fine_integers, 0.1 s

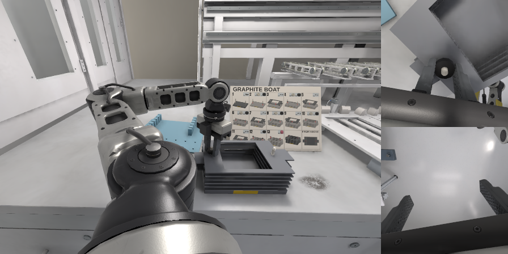R 160 -554 1023, 0 0 -100, 0 100 0, 110. L 231 497 939, 0 0 -100, 42 -91 0, 29. Base. Head 77 28. Camera 61 88 1259, 20 86 -47, 97 -23 0
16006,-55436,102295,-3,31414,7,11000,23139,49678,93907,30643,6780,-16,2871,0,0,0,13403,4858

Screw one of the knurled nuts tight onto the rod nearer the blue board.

16012,-55401,102316,3,31417,-2,11000,23064,49799,93807,29914,9490,-10,4271,-4,1,0,13381,4858
